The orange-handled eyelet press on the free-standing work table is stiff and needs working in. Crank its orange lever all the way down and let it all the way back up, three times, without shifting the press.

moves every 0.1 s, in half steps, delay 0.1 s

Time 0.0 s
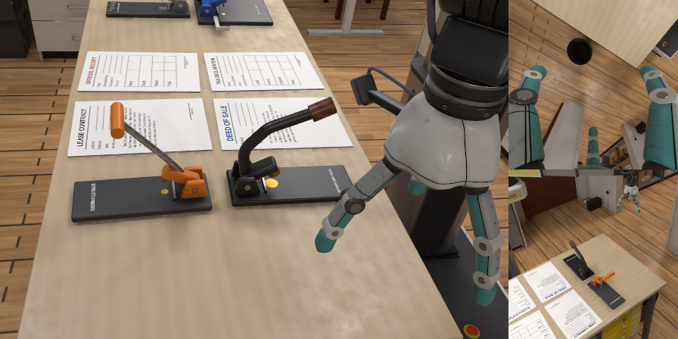C538 R543586334500600500599500516142t500418647i571541647m429541647e558524355

hold
R496500506498502501500t500504500i497498500m503498500
R490500514496508501500t500507500i494497500m506497500
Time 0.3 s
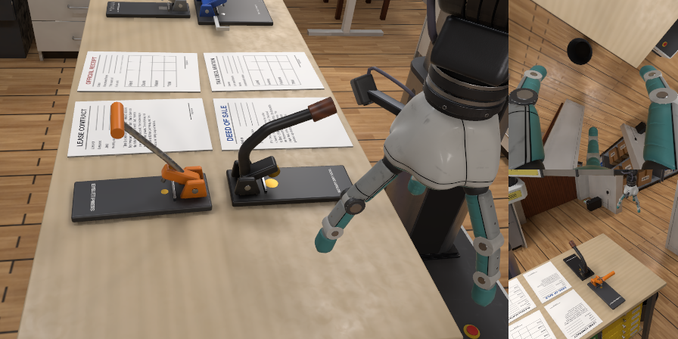C538 R543586334500600500599500516142t500418647i571541647m429541647e558524355

R477500531493516504500t500510500i491495500m509495500
R461498549487524506500t500510500i491495500m509495500
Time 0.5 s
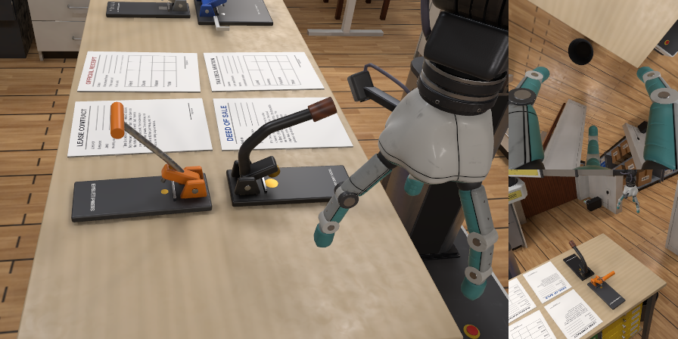C538 R542586336499600498599501512137t500424647i566538647m434538647e557524357

R452498560484530508500t500509500i491495500m509495500
R451496562484534508500t500507500i491495500m509495500
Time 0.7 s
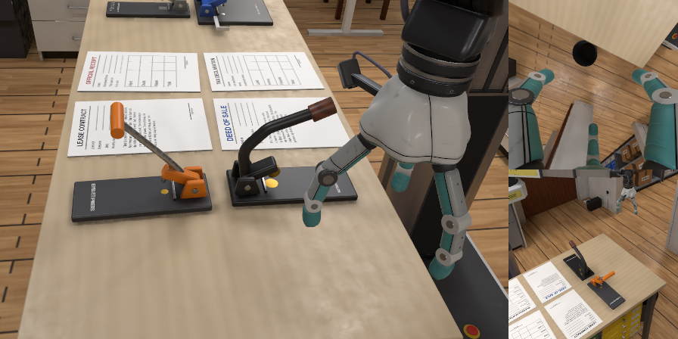C538 R537585341496600493600504502123t500430647i560535647m440535647e556524363

R451496562484534509500t500505500i491495500m509495500
R451494562484532509500t500505500i491495500m509495500
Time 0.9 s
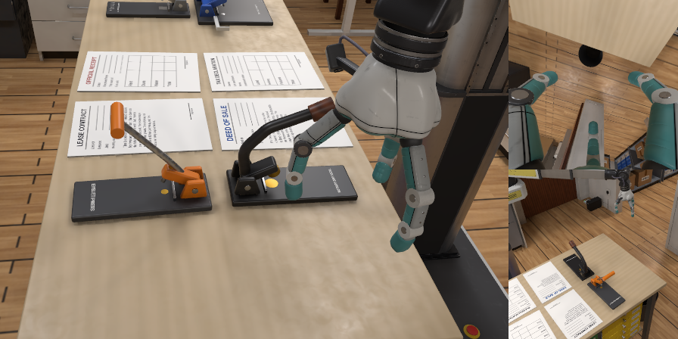C538 R532585348492599488599506490112t500435647i555532647m445532647e553524372

R451492562484532508500t500506500i491495500m509495500
R451490562484532508500t500507500i491495500m509494500
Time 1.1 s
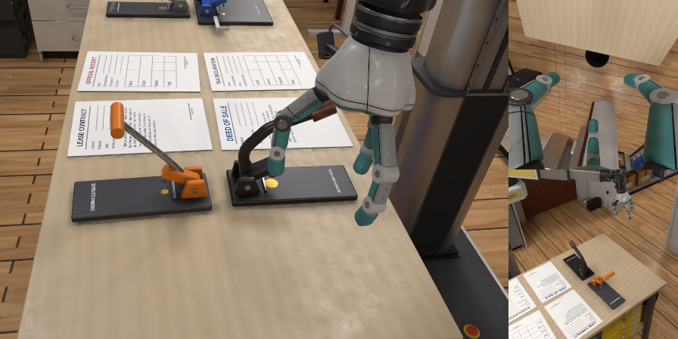C538 R526584354488598483597508478102t500438647i550529647m450529647e552524381

R449490563484534509500t500508500i490494500m510494500
R451490562484534509500t500508500i490494500m510494500
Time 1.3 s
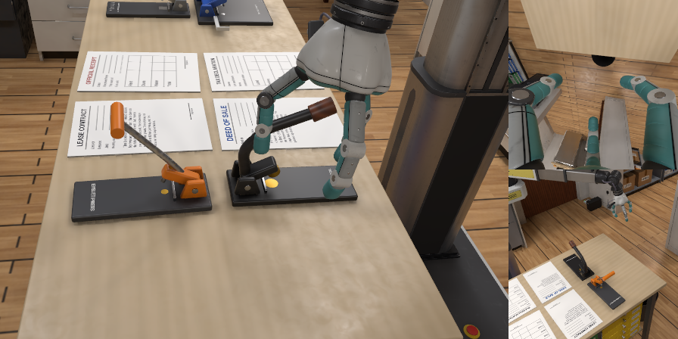C538 R521583360483596479594509466091t500442647i544526647m456526647e550524389

R451490561484532508500t500508500i490494500m510494500
R451488561484532508500t500508500i490494500m510494500
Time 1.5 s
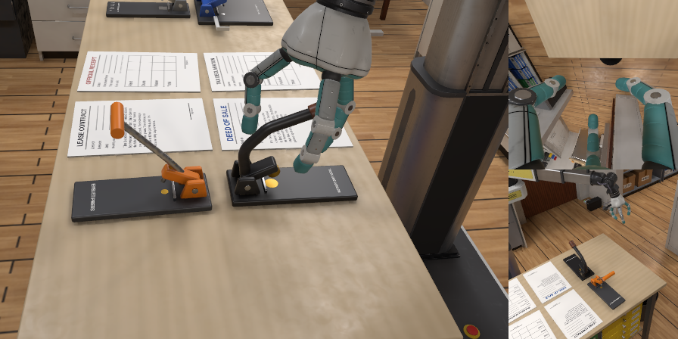C538 R516582367478594476589510455078t500447647i538522647m461522647e549524397

R451486561484534509500t500508500i490494500m510494500
R453484562486534509500t500509500i490494500m510494500
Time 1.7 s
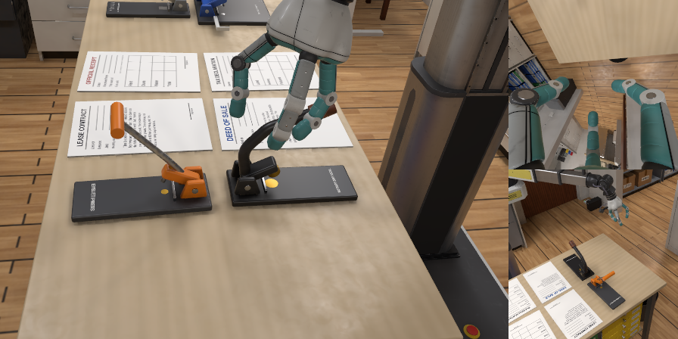C538 R510581373472592473582509444066t500452647i533519647m467519647e547524404

R453484562486532509500t500510500i490494500m510494500
R451484561484532509500t500511500i490494500m511494500
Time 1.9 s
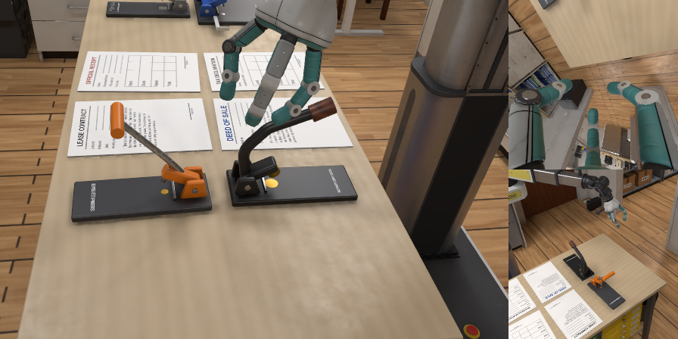C538 R505579379466590472575508434054t500458647i527515647m473515647e546524411

R458488552485528507500t500512499i489494499m511494499
R471492535491520505500t500512499i489494499m511494499
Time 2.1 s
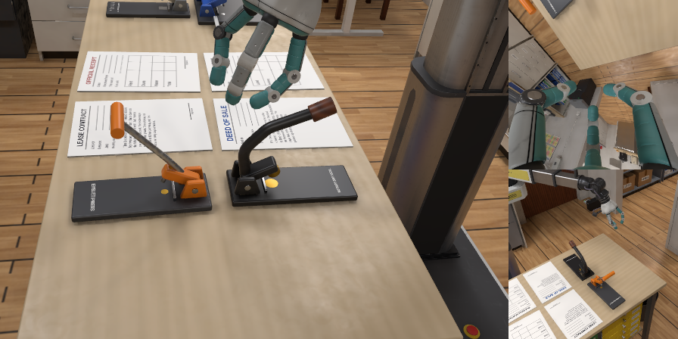C538 R500578386461587471567506426040t500465647i521512647m479512647e545524417

R485496518495510504500t500511500i490494500m506497500
Rt500511500i495497500m505498500
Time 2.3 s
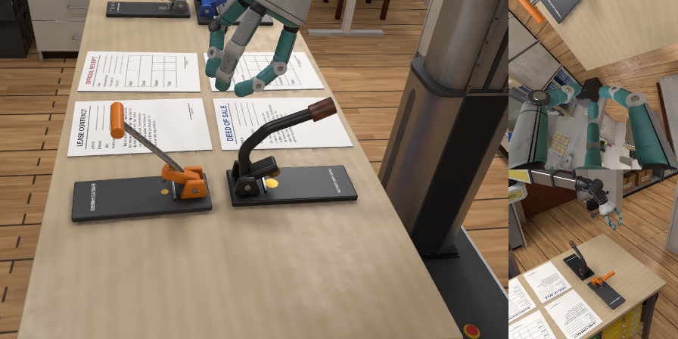C538 R497577389458586471562504422025t500472646i515509647m485508647e544524420

R501500502t500511500i496498500m504498500
Rt500511500
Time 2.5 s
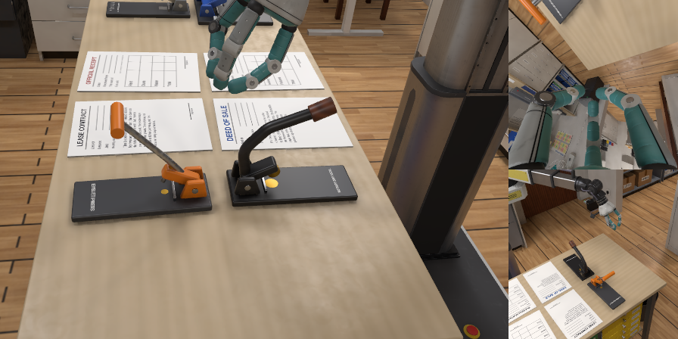C538 R497577389457586471562504421017t500479647i511507647m487508647e544524421

Rt500503498i493496497m506496497
R500502500t500501500i499499500m501499500
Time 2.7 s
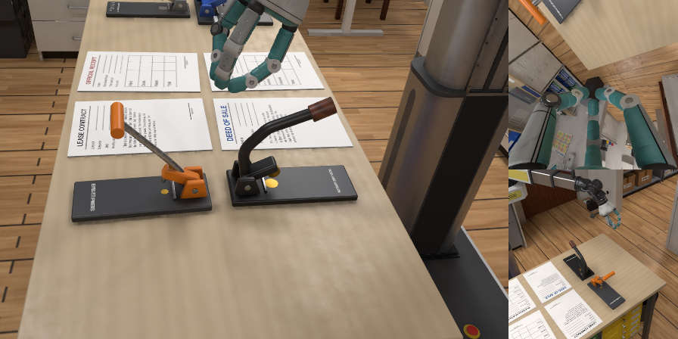C538 R497577389457586471562504421010t500485647i510506647m490506647e544524421

R500510500t500502500e499510498
R500522500t500505498i495497497m505497497e499520498
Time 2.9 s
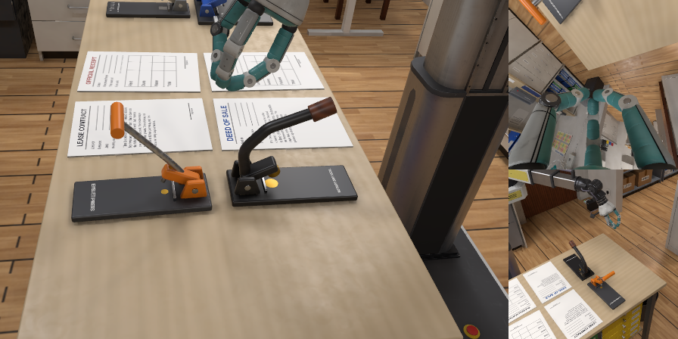C538 R497577389457586471562504421007t500485646i508504646m491505646e544524421

R500534500t500515493i483490488m518490488e499532498
R502544499t500501501i502501501m499501501e499542498
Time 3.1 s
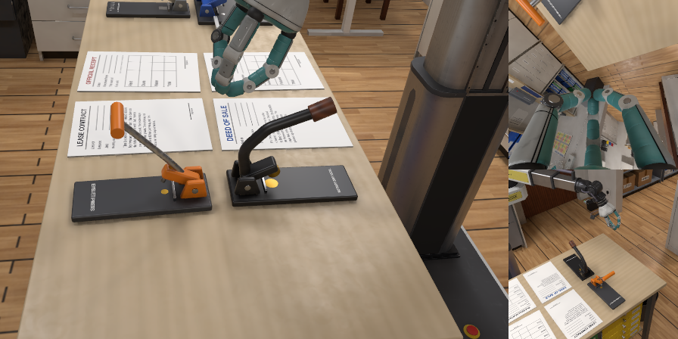C538 R497580389457586471562504421002t500489645i506503645m493504645e544526421

R502552499t500501500i496499498m504499498e497546497
R500560500t500508496i487494492m513494492e492548494
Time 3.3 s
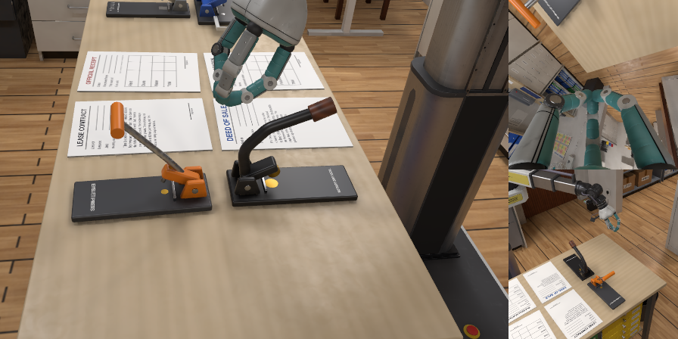C538 R497584389457586471562504421001t500490645i507503645m493503645e544530421

R500560500t500499501i503502501m497502501e492546494
R500558500e494546496
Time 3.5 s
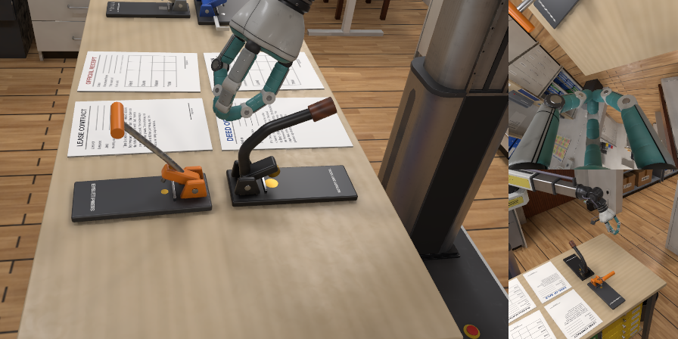C538 R497590389458586472562504421000t500491644i506502645m494503644e544536421

R500556500m497503502e499546498
R500554500e499546498
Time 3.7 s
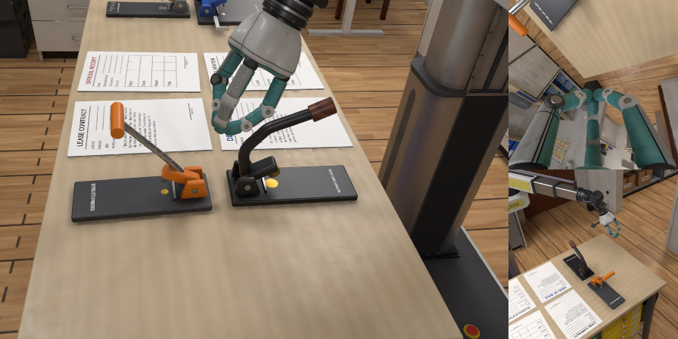C538 R497595389459587472562504421004t500489646i508504646m491505646e544541421

R500558500e497546497
R500556500e497546499
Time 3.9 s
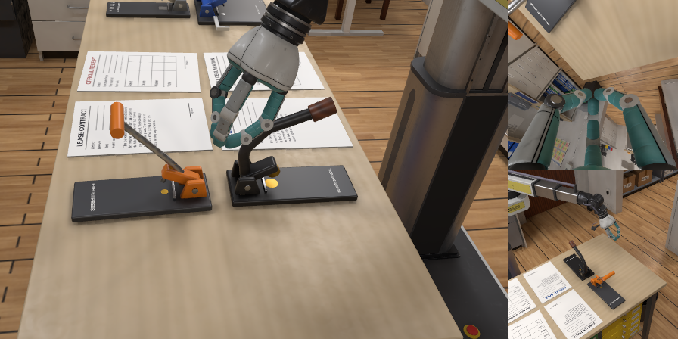C538 R497600389458586472562504421006t500489646i510505646m491506646e544546421

R500554500e499546498
R500556500e499546498
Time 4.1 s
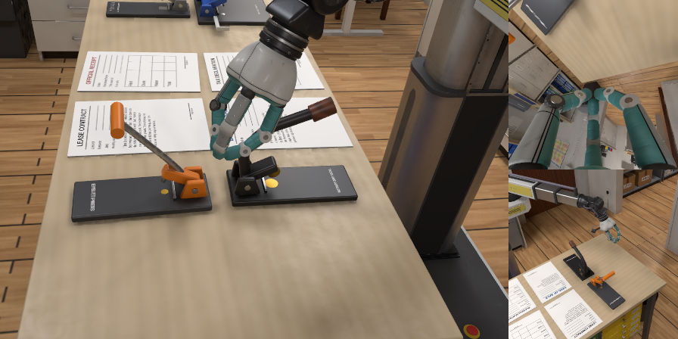C538 R497605389459587472562504421006t500489646i510505646m491506647e543551421

R500554500e499546498
R500556500e497546497
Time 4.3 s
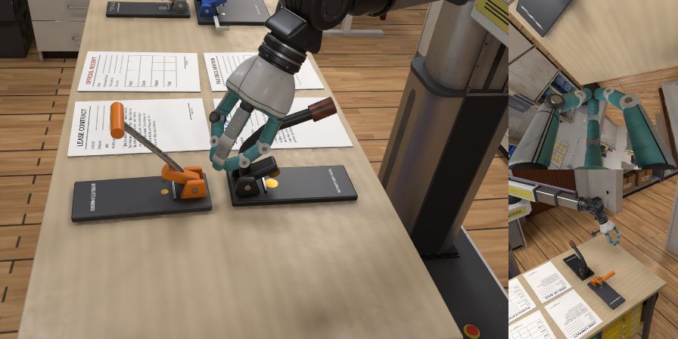C538 R497610389458587472562504421006t500489646i510505646m491506647e544556421

R500556500e499546498
R500556500e497546499
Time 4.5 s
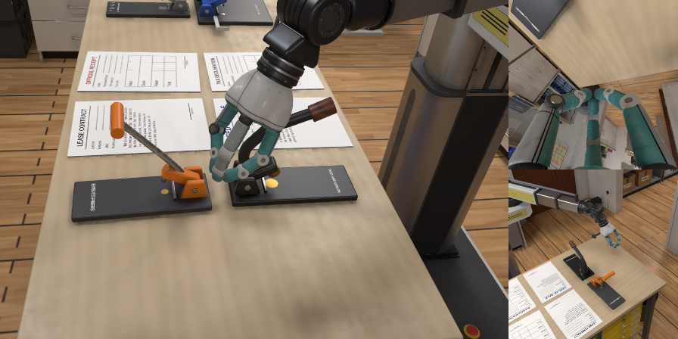C538 R497615389458587472562504421006t500489646i510505646m491506647e544561421

R500554500e499546498
R500550500e502546499
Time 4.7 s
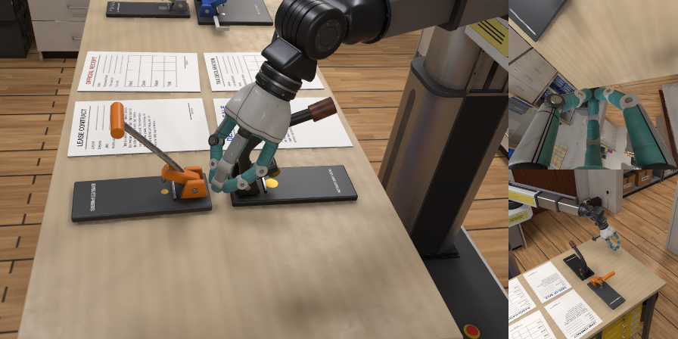C538 R497620389458587472562504421006t500489646i510505646m491506647e543566421

R500542500e505546503
R500530500e504534501
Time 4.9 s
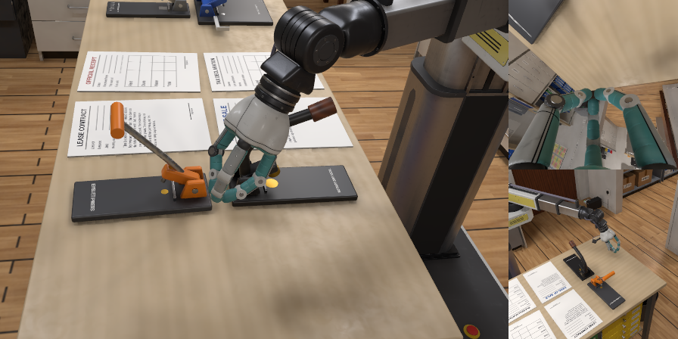C538 R497625389458586472562504421006t500489646i510505646m491506647e544571421

R500516500e502516499
Re499502498
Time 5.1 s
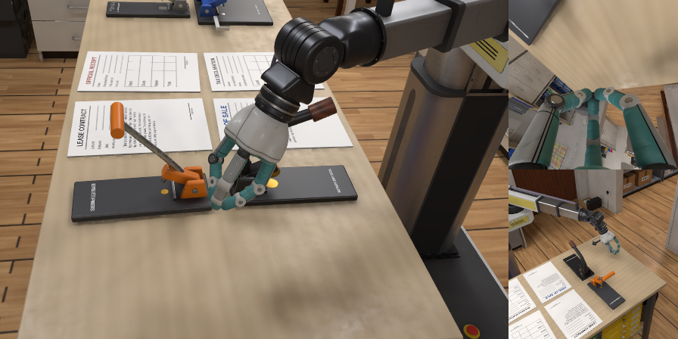C538 R497628389457585471562504421006t500489646i510505646m491506647e544575421

hold
hold
hold
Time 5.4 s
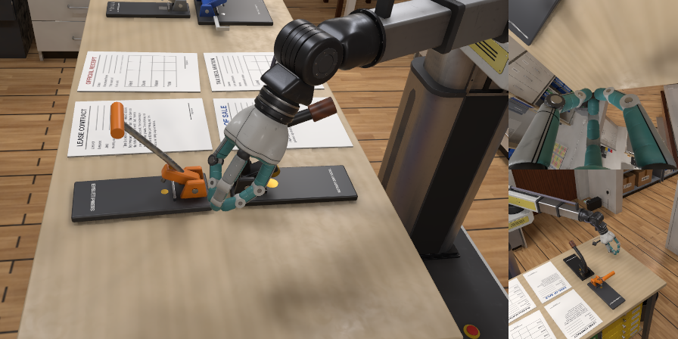C538 R497628389457586471562504421006t500489646i510505646m491506647e544575421

R494496508498504501500
R487492517495508504500
R472484537488516508500
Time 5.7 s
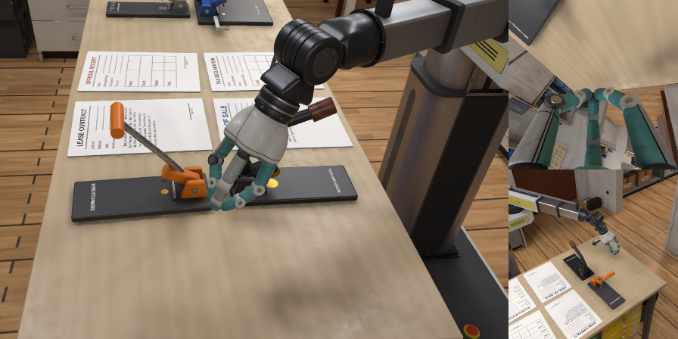C538 R497628389457585471561504421006t500489646i510505646m491506647e544575422

R460478551482522514500
R453472562480524515500
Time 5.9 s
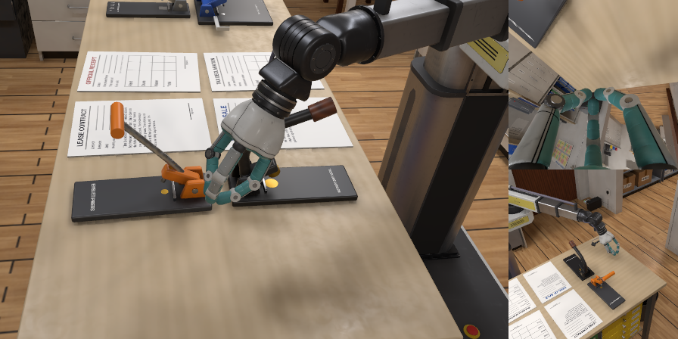C538 R494626393453583470557503418006t500489646i510505646m491506647e544575425

R451470562480526515500
R447468564480526515500
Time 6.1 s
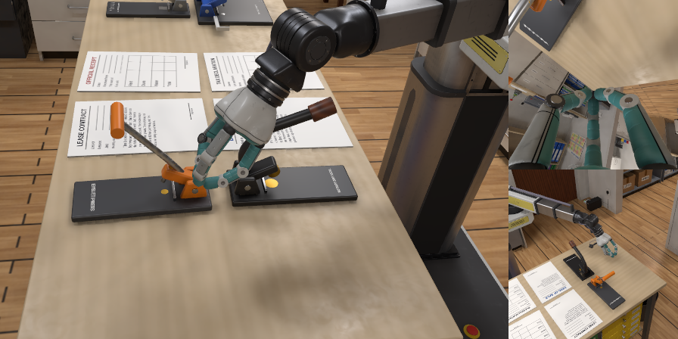C538 R489623399446578469550499413006t500489646i510505646m491506647e544575431

R446468566480526515500
R443468569480526515500
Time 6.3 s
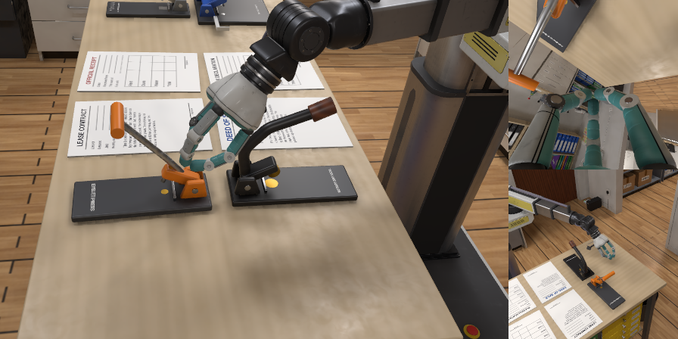C538 R483620405439573468541495409006t500489646i510505646m491506647e543575437

R440468573482524514500
R438470575484522514500
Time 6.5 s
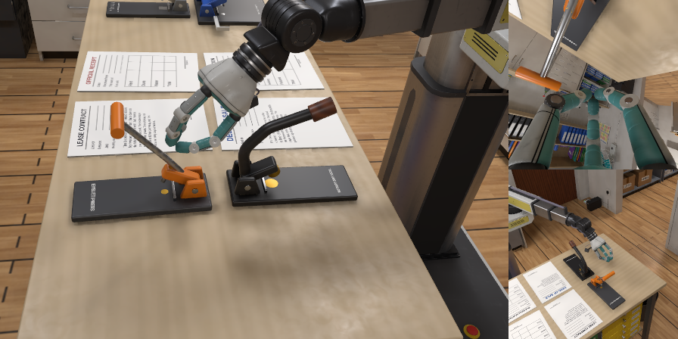C538 R477617413433568469533490406006t500489646i510505646m491506647e541575443

R442472572485520513500
R455480555489516510500
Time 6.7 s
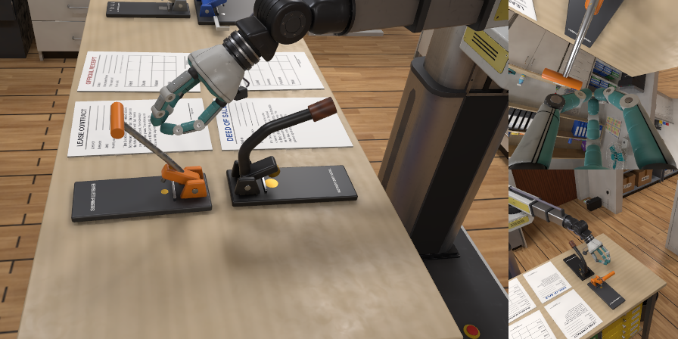C538 R471613420428562471526486405006t500489646i510505646m491506647e538575449

R470490535
R486496515
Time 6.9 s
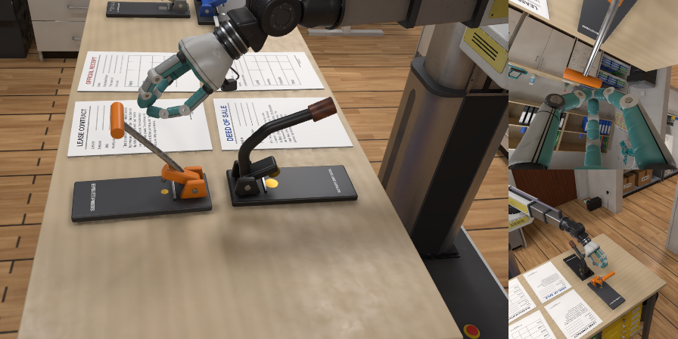C538 R465611427424559472521482404006t500489646i510505646m491506647e536575453

R496498506
hold
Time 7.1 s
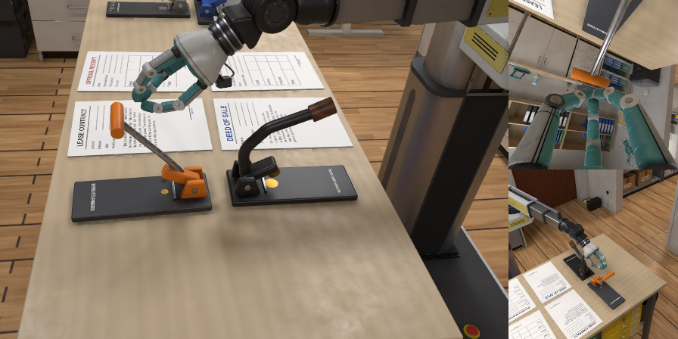C538 R463611429423558473521482404006t500489646i510505646m491506647e534575455

R500500500500502500500
R500500500
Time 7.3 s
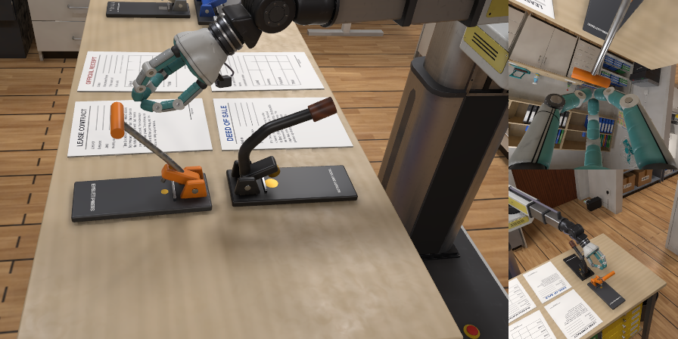C538 R464610429423558473521482404006t500489646i510505646m491506647e534575455

hold
R500500500
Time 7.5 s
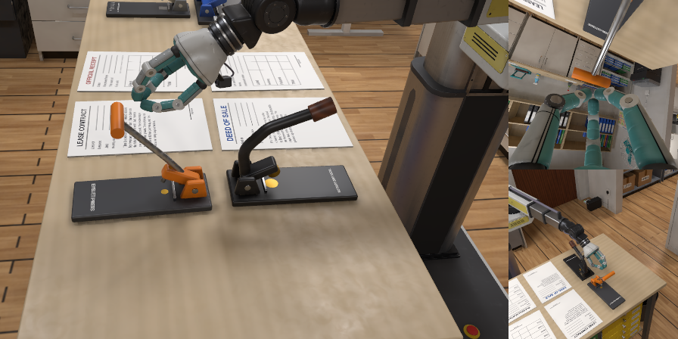C538 R463610429423558473520482404006t500489646i510505646m491506647e534575455

R489508497501500496500
R473516496503500491500
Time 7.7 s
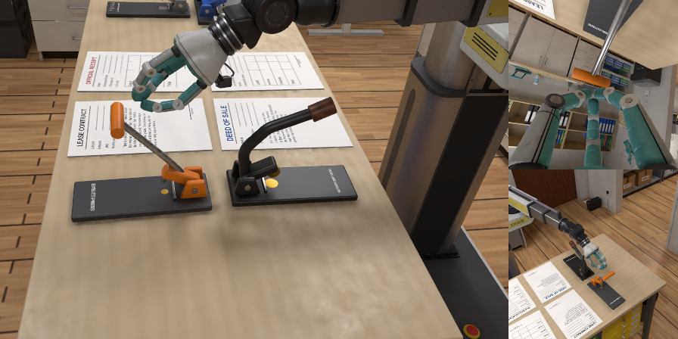C538 R463610429423558473520482404006t500489646i510505646m491506647e534575455

R451534491506500481500
R435548488510500472500
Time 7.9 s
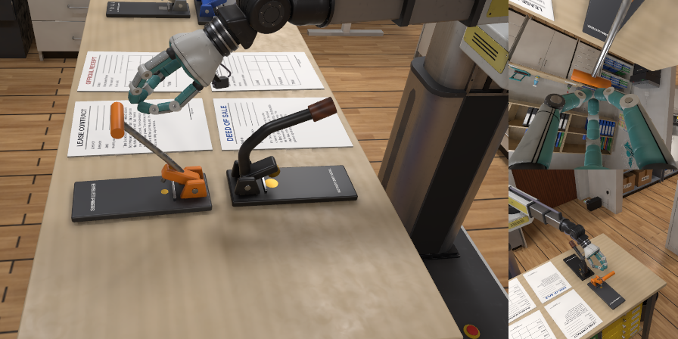C538 R461612428425560474519482404006t500489646i510505646m491506647e531575454

R432554485512500467500
R439552487511500465500
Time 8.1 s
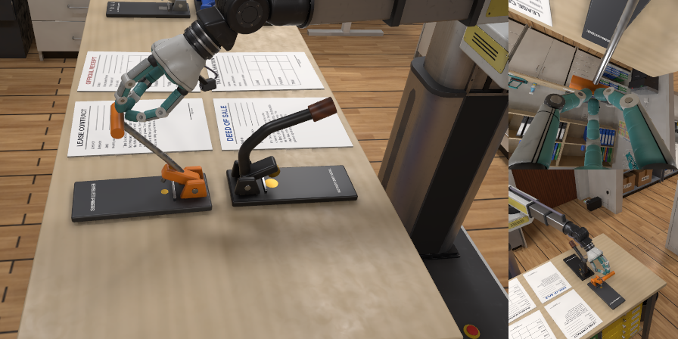C538 R455617427431568476517483403006t500489646i510505646m491506647e521575451

R452548488511500465500
R459544490512500467500
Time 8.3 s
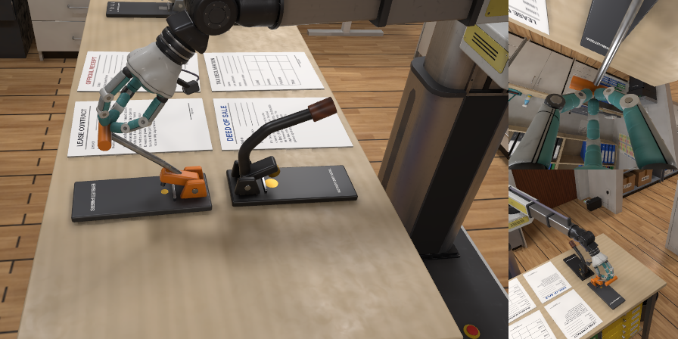C538 R449622426440577479515486402006t500490646i510505646m491506647e509575448

R465540490512498467500
R472534492512500467500
